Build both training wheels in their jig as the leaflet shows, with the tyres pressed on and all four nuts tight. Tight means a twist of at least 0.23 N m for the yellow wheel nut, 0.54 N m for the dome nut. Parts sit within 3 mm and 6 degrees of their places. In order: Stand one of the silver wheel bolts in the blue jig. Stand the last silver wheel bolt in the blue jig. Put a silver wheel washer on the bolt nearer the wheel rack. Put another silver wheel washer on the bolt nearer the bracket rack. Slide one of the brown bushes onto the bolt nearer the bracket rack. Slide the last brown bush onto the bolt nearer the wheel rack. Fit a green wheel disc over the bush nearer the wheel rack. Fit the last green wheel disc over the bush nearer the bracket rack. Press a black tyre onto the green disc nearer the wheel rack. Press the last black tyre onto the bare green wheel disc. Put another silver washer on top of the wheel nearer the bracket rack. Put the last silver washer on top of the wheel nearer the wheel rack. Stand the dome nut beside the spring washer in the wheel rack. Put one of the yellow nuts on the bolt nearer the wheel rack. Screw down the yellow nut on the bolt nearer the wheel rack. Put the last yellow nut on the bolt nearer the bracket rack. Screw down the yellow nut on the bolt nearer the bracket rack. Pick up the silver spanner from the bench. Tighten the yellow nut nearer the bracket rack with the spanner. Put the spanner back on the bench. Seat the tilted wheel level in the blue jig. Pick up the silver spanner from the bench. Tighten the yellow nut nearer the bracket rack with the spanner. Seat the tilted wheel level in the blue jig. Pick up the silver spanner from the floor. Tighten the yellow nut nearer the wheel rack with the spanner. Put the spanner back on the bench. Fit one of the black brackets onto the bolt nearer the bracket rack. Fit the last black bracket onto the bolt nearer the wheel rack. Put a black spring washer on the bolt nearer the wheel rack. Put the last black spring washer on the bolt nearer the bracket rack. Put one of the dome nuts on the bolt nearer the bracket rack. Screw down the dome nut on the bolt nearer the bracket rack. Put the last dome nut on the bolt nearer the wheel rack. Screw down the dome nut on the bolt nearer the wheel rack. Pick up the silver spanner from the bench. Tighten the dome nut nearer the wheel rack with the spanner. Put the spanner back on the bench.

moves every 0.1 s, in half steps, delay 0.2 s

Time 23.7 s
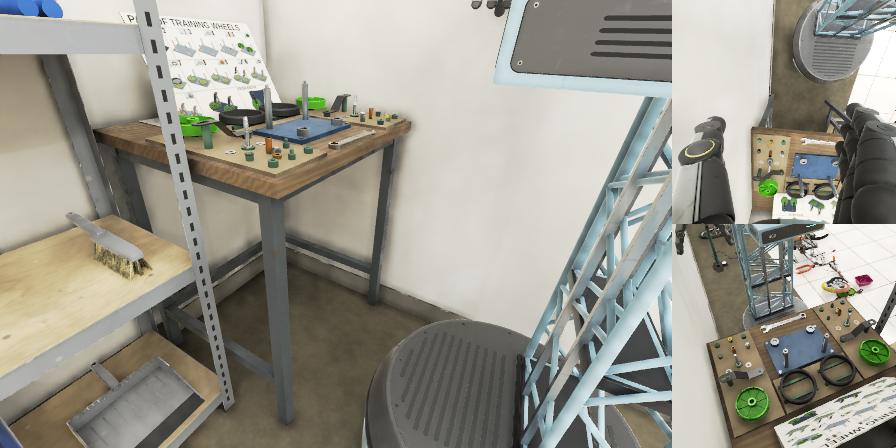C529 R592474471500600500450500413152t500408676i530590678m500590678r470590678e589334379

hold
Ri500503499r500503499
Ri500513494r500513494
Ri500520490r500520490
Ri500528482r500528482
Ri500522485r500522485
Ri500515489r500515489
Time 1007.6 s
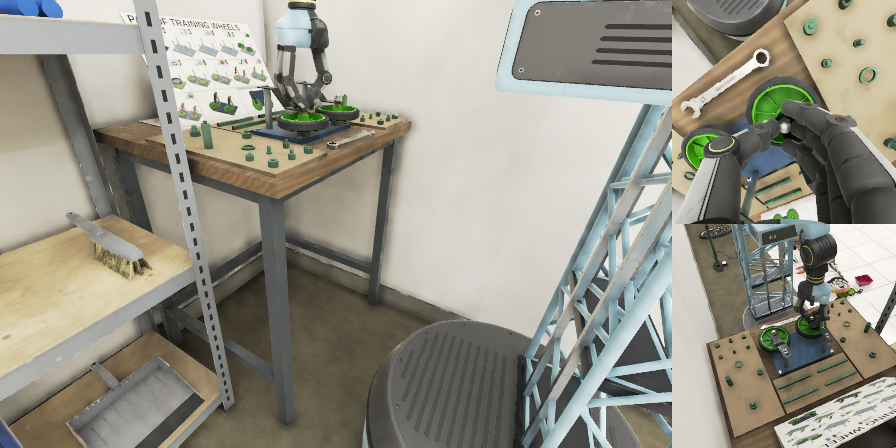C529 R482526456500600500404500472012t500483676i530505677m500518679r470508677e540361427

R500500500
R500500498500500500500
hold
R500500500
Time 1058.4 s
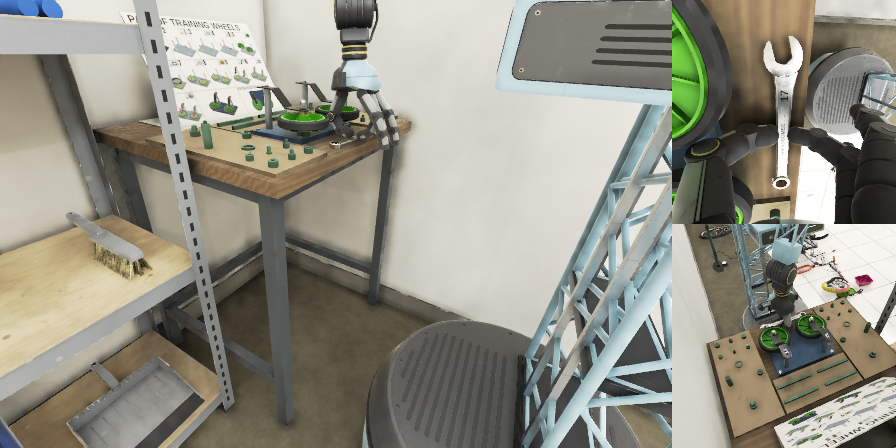C529 R515549458508599492582489443010t500482658i530594676m500514661r470595676e509376414

hold
R500500500t500503498m500494497
Rt500499500m500499500
Rm500501500
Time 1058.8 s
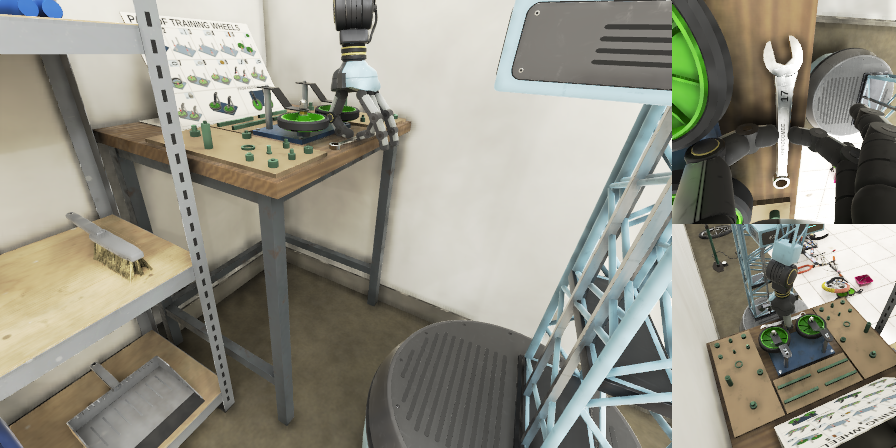C529 R516549458508599492582489443009t500482658i530594676m500514661r470595676e509376414

Rt500499500
Rt500499500m500502500
Rt500498500i500502499m500503500r500502499
Rt500496500i500513493m500506500r500513493
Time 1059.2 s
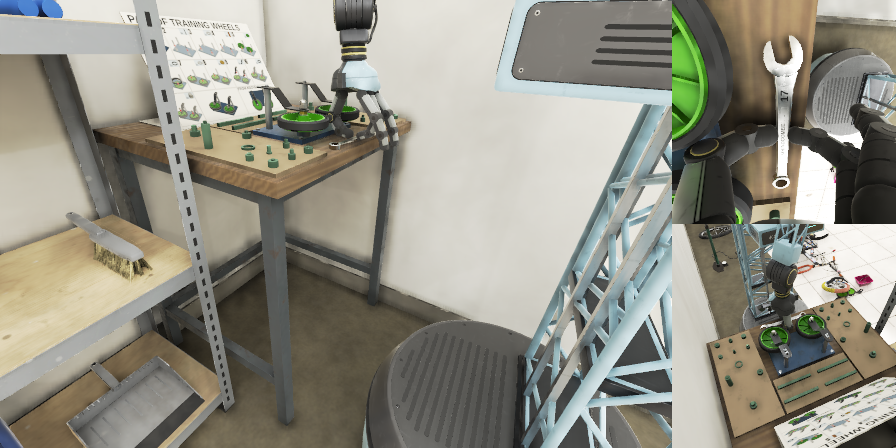C529 R515549458508599492582489443011t500481658i530594676m500515661r470595676e509376414

Rt500497500i500517491m500504499r500517491
Ri500521487r500517490
Ri500517489r500515489
R500494498i500513490r500513490
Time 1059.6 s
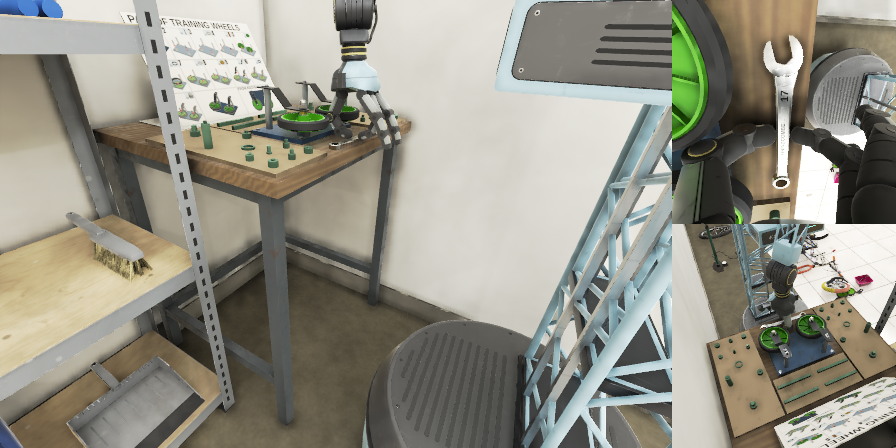C529 R515549458508599492582489443019t500478658i530607669m500520661r470608669e509376414

R502482498i500508494r500510492
R505460497i500505496
R511436494
R514422491
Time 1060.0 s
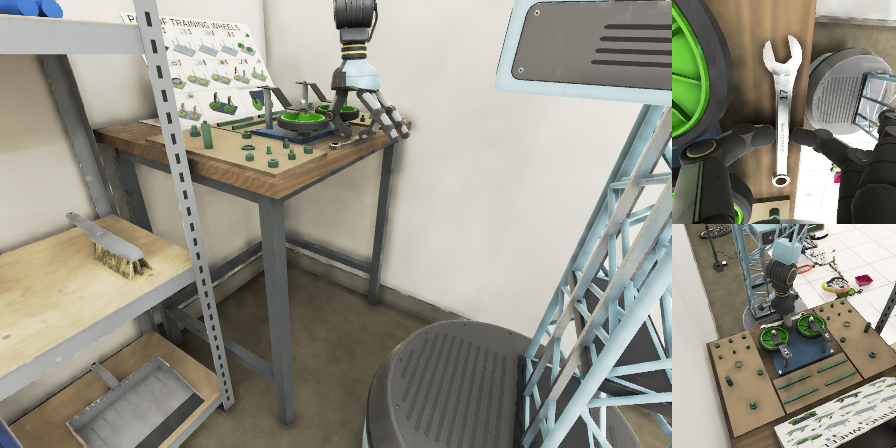C529 R516547458507599492582489443019t500477658i530623658m500520660r470623658e510373412

R516418493r500501499
R520424494t500497500m500504500
R527436497502500500500t500494500m500507500
R533442498504500501500t500497500m500503500
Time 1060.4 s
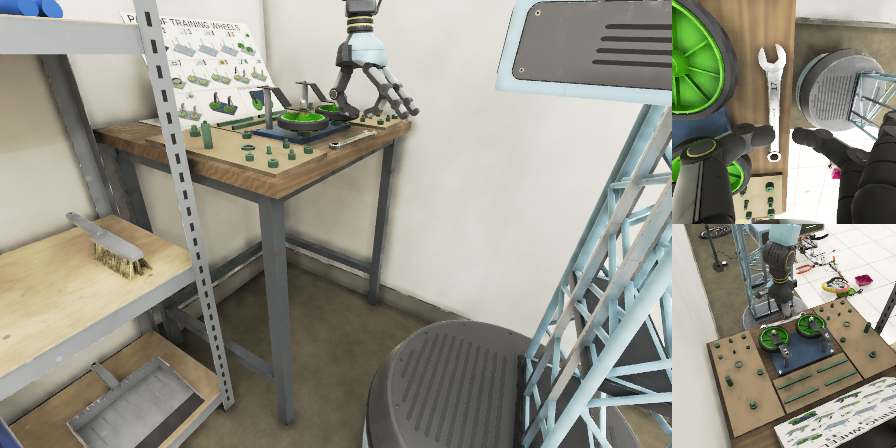C529 R519532456507599492582490443019t500477658i530625657m500520660r470624657e518362401

R536444501504500503500t500496500m500504500
R535444501504500503500t500499500m500501500
R536444501504500503500t500495500m500505500
R538446502504496503500t500498500m500502500
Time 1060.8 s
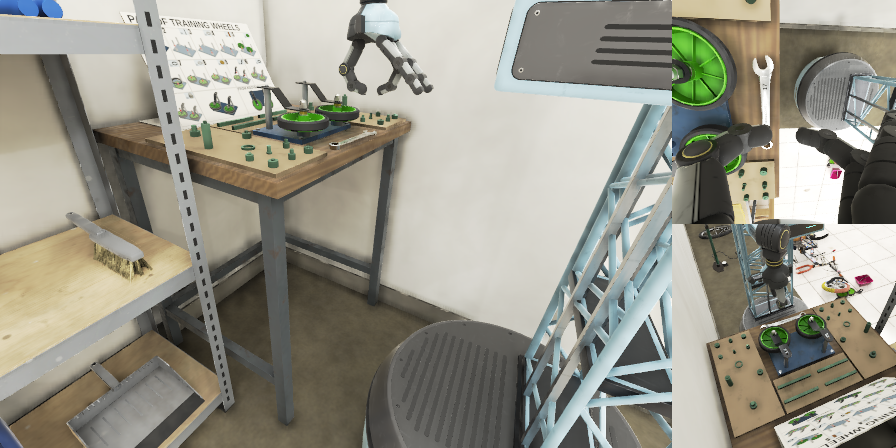C529 R525519456505600495582493443029t500473658i530625657m500525660r470624657e529353395

R541450500504488503500t500495500m500504500
R547452499504482503500t500498500m500501500
R549452502504480503500t500495500m500504500
R549450500502480502500t500498501m500502500
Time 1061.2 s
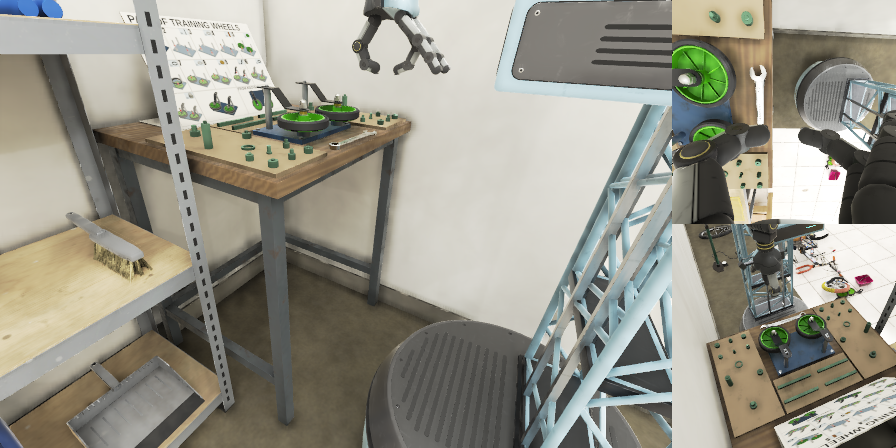C529 R533509456502600498585497447036t500470658i530625657m500529660r470624657e543345389

R547450499502480502500t500495501m500505500
R537462499502484502500t500493505m500507504
R521482498t500490510m500509509
Rt500488514m500511514
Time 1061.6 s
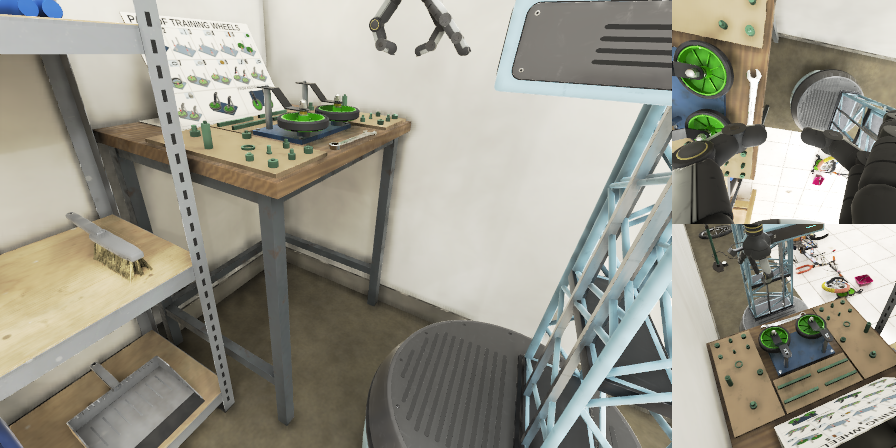C529 R543498456500600500592500460043t500466658i530625657m500532661r470624657e560339384

Rt500488514m500511514
Rt500488509m500511509
Rt500489505m500510504
Rt500489501m500510501
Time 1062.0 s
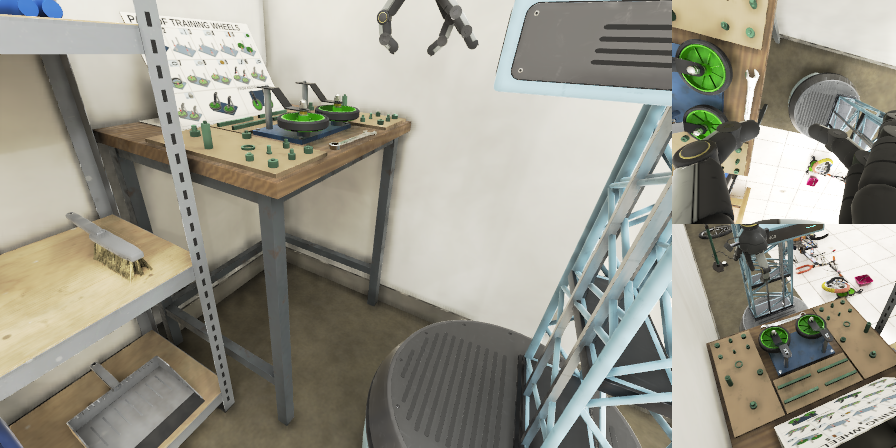C529 R544497456500600500592500462072t500452673i530625657m500547676r470624657e561339384

Rt500489500m500511500
Rt500489499m500512500
Rt500489499m500512500
Rt500488500m500512500
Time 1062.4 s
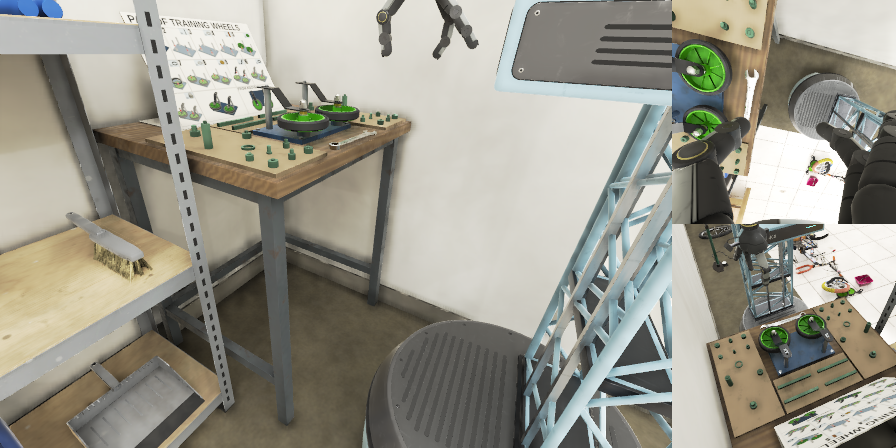C529 R544497456500600500592500462098t500438677i530625657m500559678r470624657e561339384

Rt500490500m500511500
Rt500489500m500511500
Rt500489500m500511500
Rt500488500m500512500
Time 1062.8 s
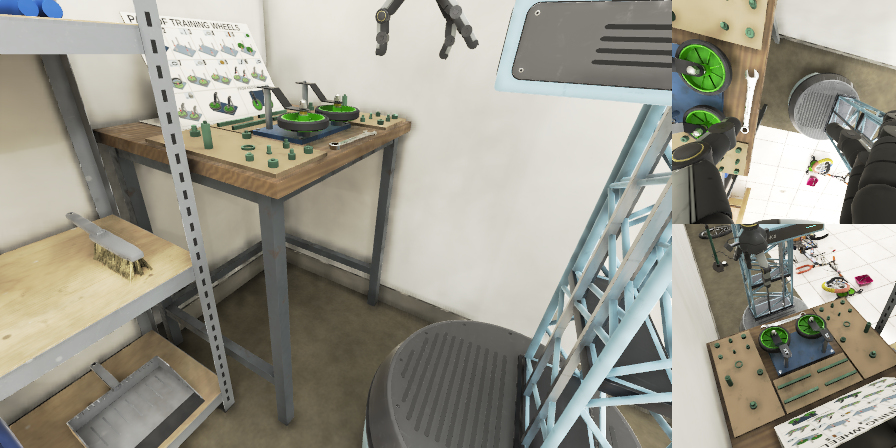C529 R544497456500600500592500462124t500426676i530625657m500573678r470624657e560339384

Rt500488500m500512500
Rt500493501
hold
Rt500496500
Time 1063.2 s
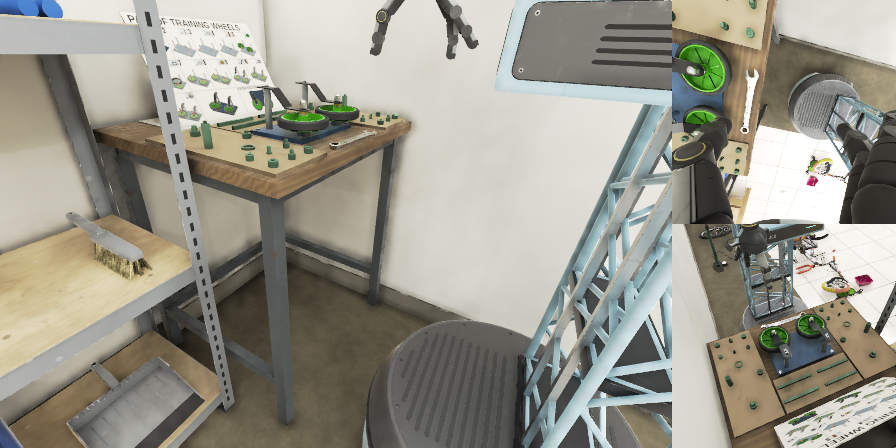C529 R544497456500600500592500462152t500412676i530625657m500589678r470624657e560339384

Rt500497499
hold
hold
hold
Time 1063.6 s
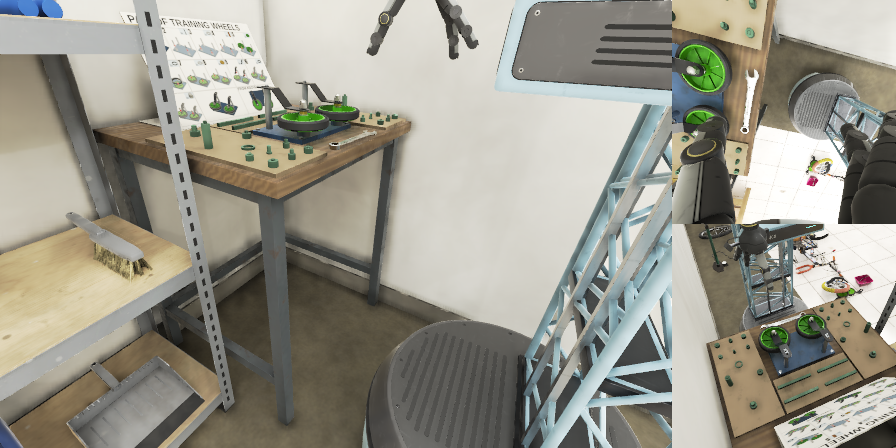C529 R544497456500600500592500462152t500408677i530625657m500591678r470624657e560339384

hold
hold
hold
hold
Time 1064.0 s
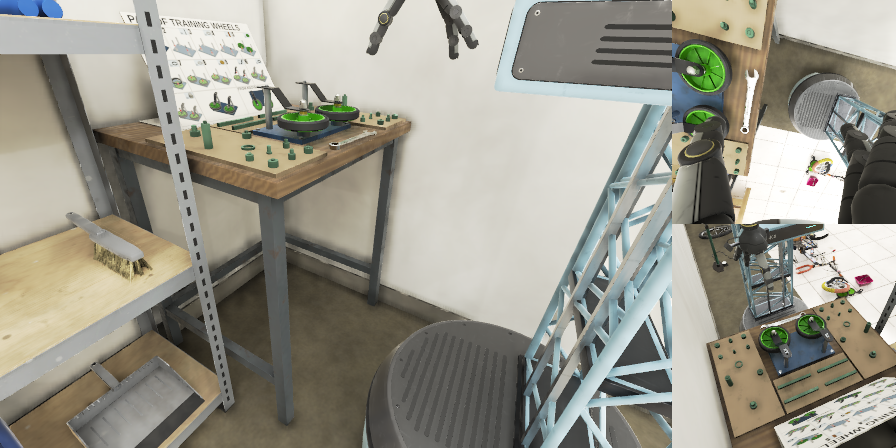C529 R544497456500600500592500462152t500407676i530625657m500591678r470624657e560339384

hold
hold
hold
hold
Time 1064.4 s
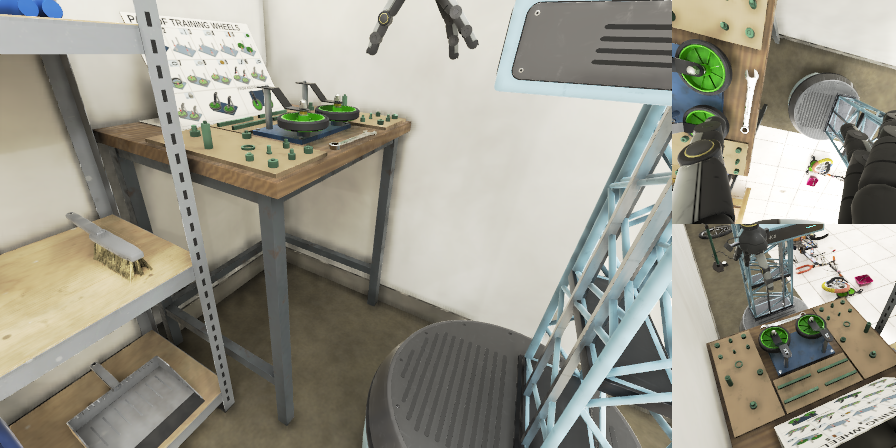C529 R544497456500600500592500462152t500407676i530625657m500591678r470624657e560339384

done
